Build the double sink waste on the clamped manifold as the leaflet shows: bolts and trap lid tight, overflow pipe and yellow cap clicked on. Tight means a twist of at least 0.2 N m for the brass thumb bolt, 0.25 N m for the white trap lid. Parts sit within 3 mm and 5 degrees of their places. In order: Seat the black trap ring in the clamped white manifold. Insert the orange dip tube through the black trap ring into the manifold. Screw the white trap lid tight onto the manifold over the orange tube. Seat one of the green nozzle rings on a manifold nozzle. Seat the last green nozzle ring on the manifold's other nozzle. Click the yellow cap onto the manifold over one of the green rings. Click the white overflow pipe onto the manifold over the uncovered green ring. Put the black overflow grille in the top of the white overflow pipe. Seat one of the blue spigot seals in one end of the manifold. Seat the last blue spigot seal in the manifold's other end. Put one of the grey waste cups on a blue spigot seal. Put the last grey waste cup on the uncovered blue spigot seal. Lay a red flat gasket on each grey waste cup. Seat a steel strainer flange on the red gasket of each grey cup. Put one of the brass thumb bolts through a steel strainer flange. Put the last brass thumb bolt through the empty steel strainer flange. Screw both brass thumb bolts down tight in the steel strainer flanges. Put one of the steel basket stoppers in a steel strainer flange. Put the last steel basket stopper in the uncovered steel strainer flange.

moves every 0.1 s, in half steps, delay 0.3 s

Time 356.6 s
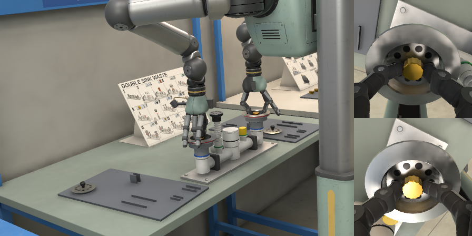C514 R565623723500600500591500458019t500480644i523583644m500517646r477585642e610517771 L508623657500600500557500582019t500519645i523420644m500483646r477417643e459512619

R502498501500616500500r500497501e504508499 L501498498500604500500
R502498501500614500500r500496502 L501498496500600500500r500503501
R502498501500614500500r500496502 L501498496500594500500e502484513
R500498500502616501500r500496502 L501498496500584500500
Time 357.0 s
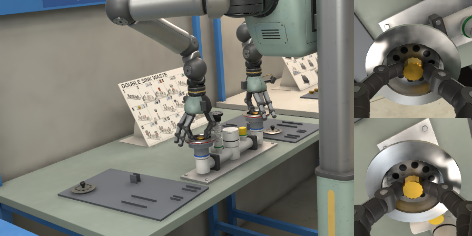C514 R565623723500600500527500404019t500481644i523583644m500517646r477583643e611519771 L508623657500600500599500517019t500519645i523422645m500483646r477420644e459509621

R500498500502614501500e500506500 L501498498500550500500
R500498500500616500500
R500498500500614500500
R502498501502614501500e504508499
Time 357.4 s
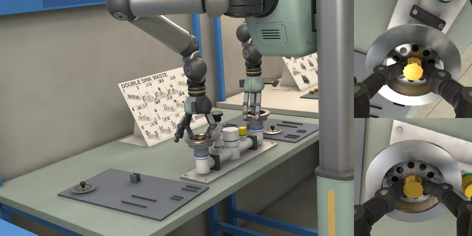C514 R565623724500600500444500417019t500481644i523583644m500518646r477579645e613521770 L508623657500600500592500461019t500519645i523422645m500483646r477422645e460506623

R500498500502614501500
R501498498500616500500e500502500
R500498500500606500500
R500498500500590500500
